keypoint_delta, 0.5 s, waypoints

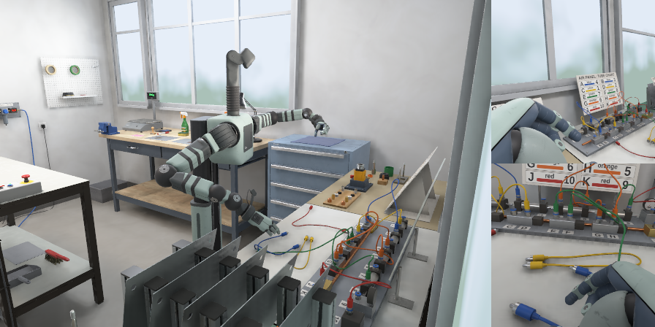R 108 592 1238, 52 73 44, 61 3 -79, 16, tips 12 19 105, 13 60 105, 5 36 62, -8 34 56. L 405 317 1875, -44 56 -70, -63 36 69, 16, tips 13 -19 104, 13 -60 106, 5 -36 62, -8 -34 55. Base. Camera 632, 0 25 97, 100 1 0

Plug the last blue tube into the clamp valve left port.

R525509517505500494496499506t501509498i500493499m500500500r500500499 L500500500503498497497501503t500500500i500500500m500500500 B500500500
